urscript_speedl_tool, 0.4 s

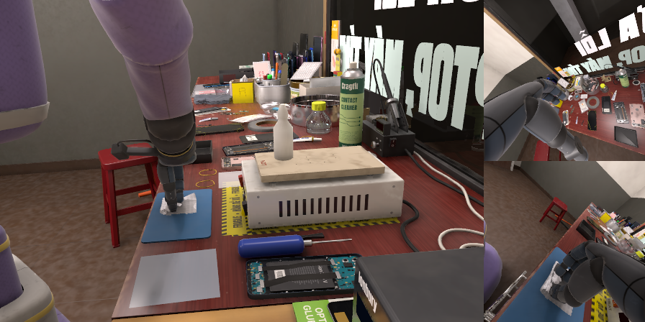R -141 295 644, -3 100 1, -9 -1 100, 16, tips 17 19 106, 26 50 106, 7 50 106. L -199 -320 937, 0 100 0, -66 0 -75, 83, tips 17 11 104, 26 -92 107, 7 -92 107. Camera 315, -2 34 94, 100 6 0

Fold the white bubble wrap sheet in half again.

speedl(in_tool([-0.014, -0.002, 0.000, 0.00, 0.00, 0.00]), a=5) # right
rq_move(222) # right
set_thumb([0.000, 0.003, 0.000]) # right
set_index([0.000, -0.003, 0.000]) # right
set_middle([0.000, -0.003, 0.000]) # right
speedl(in_tool([0.000, 0.000, 0.000, 0.00, 0.00, 0.00]), a=5) # left
rq_move(0) # left
set_thumb([0.000, 0.000, 0.000]) # left
set_index([0.000, 0.000, 0.000]) # left
set_middle([0.000, 0.000, 0.000]) # left
